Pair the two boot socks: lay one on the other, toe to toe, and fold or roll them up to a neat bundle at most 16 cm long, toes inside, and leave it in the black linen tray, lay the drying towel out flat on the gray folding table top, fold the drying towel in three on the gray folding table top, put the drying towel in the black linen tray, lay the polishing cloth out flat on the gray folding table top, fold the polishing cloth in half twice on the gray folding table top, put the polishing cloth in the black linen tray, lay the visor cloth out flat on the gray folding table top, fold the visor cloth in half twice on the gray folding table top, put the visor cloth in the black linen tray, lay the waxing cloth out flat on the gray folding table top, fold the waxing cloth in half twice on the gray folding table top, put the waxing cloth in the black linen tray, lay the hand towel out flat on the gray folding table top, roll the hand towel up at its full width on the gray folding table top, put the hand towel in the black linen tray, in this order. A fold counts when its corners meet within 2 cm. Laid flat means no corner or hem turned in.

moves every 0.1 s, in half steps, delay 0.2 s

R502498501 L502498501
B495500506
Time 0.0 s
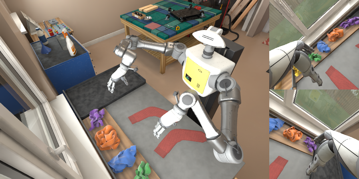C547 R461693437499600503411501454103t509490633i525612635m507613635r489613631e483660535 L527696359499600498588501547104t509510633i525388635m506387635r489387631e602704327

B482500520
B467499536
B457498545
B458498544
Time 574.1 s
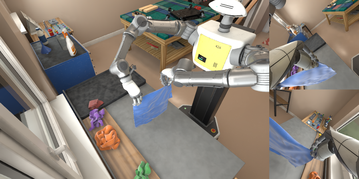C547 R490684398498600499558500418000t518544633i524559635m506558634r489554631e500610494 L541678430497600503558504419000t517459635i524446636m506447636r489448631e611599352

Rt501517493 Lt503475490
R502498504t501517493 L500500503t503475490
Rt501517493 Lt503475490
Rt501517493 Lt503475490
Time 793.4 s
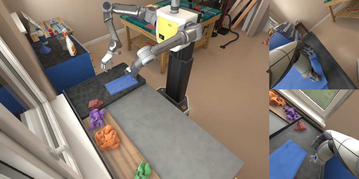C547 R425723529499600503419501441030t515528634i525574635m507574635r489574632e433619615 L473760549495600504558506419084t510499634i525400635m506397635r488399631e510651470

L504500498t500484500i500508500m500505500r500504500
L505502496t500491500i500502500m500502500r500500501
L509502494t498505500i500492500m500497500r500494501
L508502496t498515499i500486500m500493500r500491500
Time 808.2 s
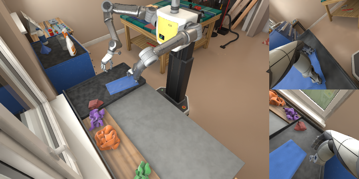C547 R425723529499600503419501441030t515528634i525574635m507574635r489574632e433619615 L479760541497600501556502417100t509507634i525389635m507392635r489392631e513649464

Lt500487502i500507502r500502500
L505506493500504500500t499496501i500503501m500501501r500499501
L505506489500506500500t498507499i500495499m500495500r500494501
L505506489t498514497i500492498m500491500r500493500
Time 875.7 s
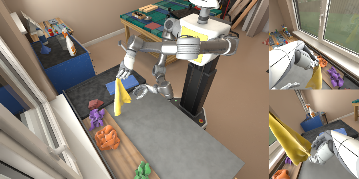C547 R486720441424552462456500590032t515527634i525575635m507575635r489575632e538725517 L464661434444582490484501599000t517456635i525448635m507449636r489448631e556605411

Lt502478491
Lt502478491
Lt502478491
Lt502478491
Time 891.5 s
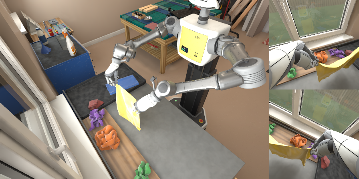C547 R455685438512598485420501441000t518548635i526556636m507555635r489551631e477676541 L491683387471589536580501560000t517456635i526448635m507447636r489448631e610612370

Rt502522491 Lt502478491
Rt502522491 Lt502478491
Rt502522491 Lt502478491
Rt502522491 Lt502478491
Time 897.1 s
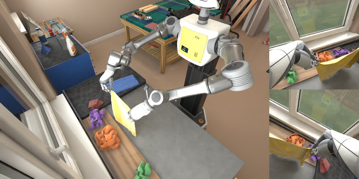C547 R445694433509599488419500441000t518548635i526556636m507555635r489551631e478676536 L482691379473590533580502560000t517456635i526448635m507447636r489448631e600617372

R502498504t502522491 L505500503t502478491
R507504507502500501500t502522491 L510504507t502478491
R514508512t502522491 L515508510t502478491
R520514517503500502500t502522491 L524514514t502478491
R525518520503500502500t502522491 L532520517t502478491
R530518523502500504500t502522491 L532520520499500502500t502478491
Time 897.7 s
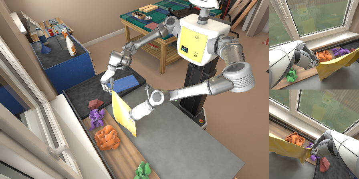C547 R446695434508599489419500441000t518548635i526556636m507555635r489551631e478677537 L484693380473590533580502560000t517456635i526448635m507447636r489448631e602618371

R532514525501500506500t502522491 L533520523t502478491e520524489
R533514526501500506500t502522491 L534514524496500502500t502478491
R534514524499500504500t502522491 L533512526495500504500t502478491
R536514525499500504500t502522491e504516525 L533512526495500504500t502478491
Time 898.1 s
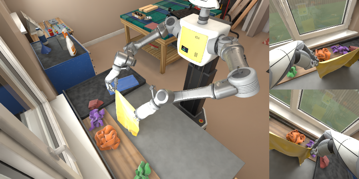C547 R452699439505599490419498441000t518548635i526556636m507554635r489551631e479681542 L491697384472590532580503560000t517456635i526448635m507447636r489448631e607623368

R534512524498500506500t502522491 L533512526495500504500t502478491
R534512524498500506500t502522491 L533514526496502502500t502478491
R534514524499498504500t502522491 L532514524496502502500t502478491
R532518525499498504500t502523491 L533516523495500504500t502478491e515520496
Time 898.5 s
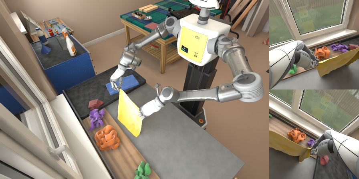C547 R459702444500599489419494441000t518548635i526556636m507554635r489551631e481685548 L498700389470591528579508560000t517456635i526448635m507447636r489448631e614629366

R529520525499500504500t502523491 L534518524495500504500t502478491
R527520521499500504500t502522491 L532520525496500502500t502478491
R528522519499500504500t503523491 L528522522496500502500t502478491
R528524519498500503500t503523491 L525524520494500501500t502478491
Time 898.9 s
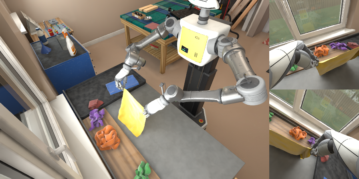C547 R465706449497599488420490441000t518548635i526556636m507554635r489551631e483690554 L504704394468591525579512560000t517456635i526448635m507447636r489448631e618633365

R528524519498500503500t502522491 L526526518493500503500t502478491
R528524519498500506500t502522491 L525528520t502478491
R526526518498500506500t503523491 L524528522496500502500t502478491
R526528518497500505500t502522491 L524526522493500503500t502478491
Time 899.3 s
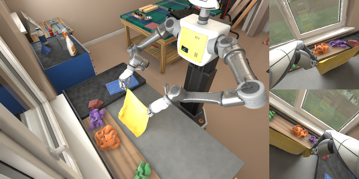C547 R470711452494599486420487441000t518548635i526556636m507554635r489551631e486695558 L510709398466592521579516560000t517456635i526448635m507447636r489448631e621639364

R526528518498500503500t502522491 L525526520493500503500t502478491
R526530518499500504500t503523491e518516523 L527528521495500504500t502478491e503528502
R523528519499500504500t503523491 L523528519496500502500t502478491
R515516513t503523491 L514516512t502478491
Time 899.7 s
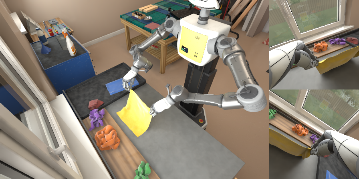C547 R475718456490598485420483442000t518548635i526556636m507554635r489551631e490701563 L515715402464592517578519559000t517456635i526448635m507447636r489448631e623646364

Rt503523491 Lt502478491
Rt503523491 Lt502478491
Rt503523491 Lt502478491
Rt503523491 Lt502478491
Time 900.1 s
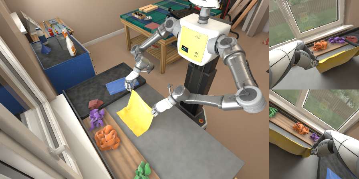C547 R478721458489598484421482442000t518548635i526556636m507554635r489551631e493703566 L517718403464592516578521559000t517456635i526448635m507447636r489448631e624649364

Rt503523491 Lt502478491
R505500503499500502500t503523491 L504502505497500500500t502478491
R513514509498500503500t503523491 L512514511496500502500t502478491
R520526516498500503500t503523491 L522524518496500502500t502478491
R525530520499500504500t503523491 L525528520495500504500t502478491
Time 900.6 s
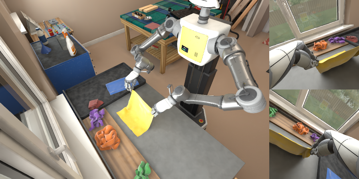C547 R478721458488598484421481442000t518548635i526556636m507554635r489551631e493703566 L517718404464592515578521559000t517456635i526448635m507447636r489448631e624649364

R526530518498500506500t503523491 L523528519493500503500t502478491
R526530518497500505500t503523491 L523530519493500503500t502478491
R525530517497500505500t503523491 L525530520494500501500t502478491
R525528517498500506500t503523491e520516521 L525530520496500502500t502478491e502528504
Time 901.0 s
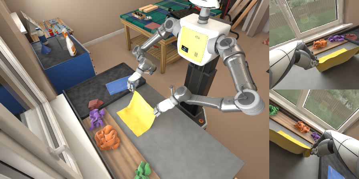C547 R482727461485597483421478442000t518548635i526556636m507554635r489551631e498707570 L521724407462592512577525558000t517456635i525448635m507447636r489448631e626656365

R526528518498500506500t503523491 L525528520495500504500t502478491
R527528521498500503500t503523491 L525526520493498503500t502478491
R527526521498500503500t503523491 L528526519493498503500t502478491
R528526519497500505500t503523491 L528528519t502478491
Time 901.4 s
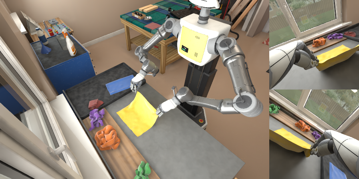C547 R487733465481596481422474443000t518548635i526556636m507554635r489551631e503712575 L526731411460591508577528557000t517456635i525448635m507447636r489448631e627662366

R526526518497500505500t503523491 L528528519496500502500t502478491
R526526518498500506500t503523490 L526526518493500503500t502478491e501528508
R526528518499500504500t503523490e521510519 L525524520493498503500t502478491
R525530520498500503500t503523491 L524526522493498503500t502478491
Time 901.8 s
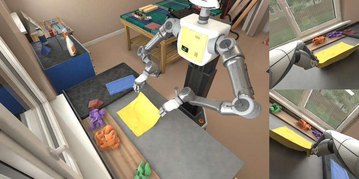C547 R492739468478595479423470444000t518548635i526556636m507554635r489551631e509715581 L532737415459591504576531557000t517456635i525448635m507448636r489448631e629669368

R525528520497500505500t503523491 L524528522t502478491
R528528519498500506500t503523491 L527530521496500502500t502478491
R528526519498502506500t503523490 L527528521493500503500t502478491
R526526518t503523490e523508519 L527528521493500503500t502478491e501530513
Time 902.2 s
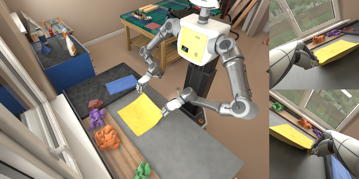C547 R498745472475594478424466444000t518547635i526555636m507554635r489551631e515718586 L537742419457590500575535556000t517456635i525448635m507448636r489448631e630676370

R525528520498500503500t503523490 L527528521493500503500t502478491
R525528520497500505500t503523491 L525526520495498504500t502478491
R527528521497500505500t503523491 L525526520495498504500t502478491
R528528519497500505500t503523491 L527526521494500501500t502478491
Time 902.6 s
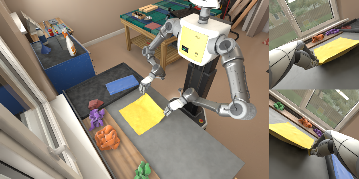C547 R503751476471593477425463445000t518547635i525555636m507554635r489551631e520720590 L542749423456589496574539555000t517456635i525448635m507448636r489448631e631683373

R525526517498500506500t503523491e520504514 L526526518494500501500t502478491e502526514
R522522513t503523491 L520522514496500502500t502478491
R515516510499500502500t503523491 L512514511496500502500t502478491
Rt503523491 Lt502478491
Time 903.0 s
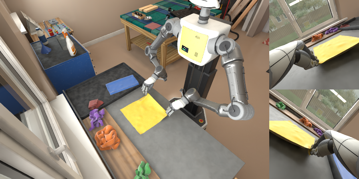C547 R508757480468591475426459446000t518547635i525555636m507554635r489551631e527721594 L547754427454589492573542554000t517456635i525448635m507448636r489448631e633689377

R503500502t503523491 L505500503t502478491
Rt503523491 Lt502478491
Rt503523491 Lt502478491
Rt503523491 Lt502478491
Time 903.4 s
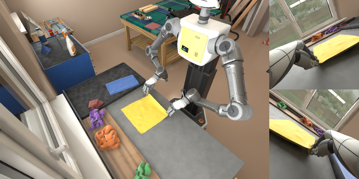C547 R510759481467591474427458446000t518547635i525555636m507554635r489551631e528722596 L549756428453588490572544553000t517456635i525448635m507448636r489448631e634691378

Rt503523491 Lt502478491
Rt503523491 L500498500t502478491
Rt503523490 Lt502478491
Rt503523490 Lt502478491
Rt503523491 Lt502478491
Rt503523491 Lt502478491
Rt503523491 Lt502478491
R502500504t503523491 L503500502t502478491
R504502505500500503500t503523491 L505504503499498502500t502478491
R507506507499502504500t503523491 L510508507496498502500t502478491
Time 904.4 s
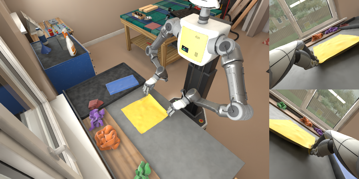C547 R510759481467591474427458446000t518547635i525555636m507554635r489551631e528722596 L549756428454588491572544553000t517456635i525448635m507448636r489448631e634691378

R512510511499502504500t503523491 L513510509t502478491
R514510512498500506500t503523491 L516510509496500502500t502478491
R514510512498500506500t503523491 L516510509493498503500t502478491e499514509
R513510509499502504500t503523491 L513508509t502478491
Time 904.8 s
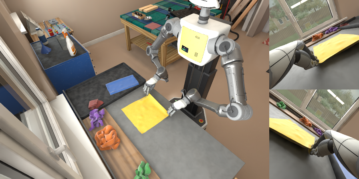C547 R511760482465590475427457447000t518547635i525555636m507554635r489551631e530722596 L551758429453588489571545553000t517456635i525448635m507448636r489448631e635693379

R510508507500502503500t503523491 L509506508496500502500t502478491
R505506506500500503500t503523491 L507504505t502478491
Rt503523491 Lt502478491
Rt503523491 Lt502478491
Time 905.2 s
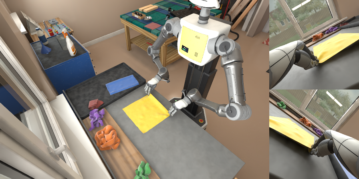C547 R513762484461589474428454448000t518547635i525555636m507554635r489551631e533723598 L553760430452586485570548552000t517456635i525449635m507448636r489448631e635696381

Rt503523491 Lt502478491
Rt503523491 Lt502478491
R502498504t502518493i497490496m500498499r500503501 L504498501t502483493i497507497m499504497r500497501
R503496507t499501497i500503499m500508500r499513501 L509496501t499498497i500495500m499492499r500488501
R505492511501500498500t498489499i501515500m500519501r500518501 L513492502t498513499i501481501m499482500r500482501
R507488517t497480499i500518500m500516500r500521501 L516488501501500498500t497517500i501478502m500477502r500481500
